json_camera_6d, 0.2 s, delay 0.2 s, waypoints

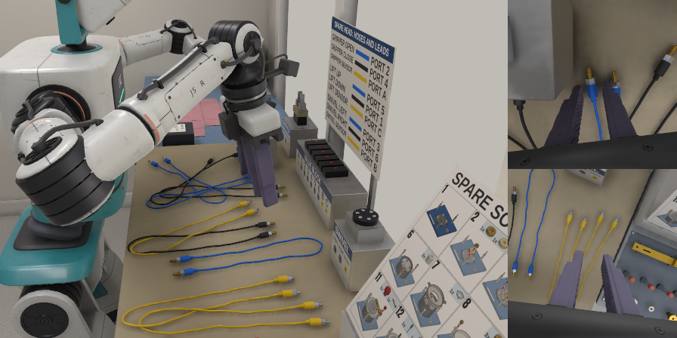R 19 40 829, 18 85 49, 39 40 -83, 27. L -16 11 1456, 5 88 47, 58 36 -73, 27. Base. Camera 1497, 1 -90 -43
{"right": {"position": [0.019, 0.040, 0.829], "rotation": [0.901, -0.342, 0.266, 0.395, 0.397, -0.829], "gripper": 0.027}, "left": {"position": [-0.016, 0.011, 1.456], "rotation": [0.810, -0.317, 0.494, 0.584, 0.357, -0.729], "gripper": 0.027}, "base": [0.000, 0.000, 0.000]}

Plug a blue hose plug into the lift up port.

{"right": {"position": [0.019, 0.041, 0.829], "rotation": [0.901, -0.342, 0.266, 0.395, 0.397, -0.829], "gripper": 0.027}, "left": {"position": [-0.016, 0.015, 1.457], "rotation": [0.810, -0.318, 0.493, 0.584, 0.357, -0.729], "gripper": 0.000}, "base": [0.000, 0.000, 0.000]}
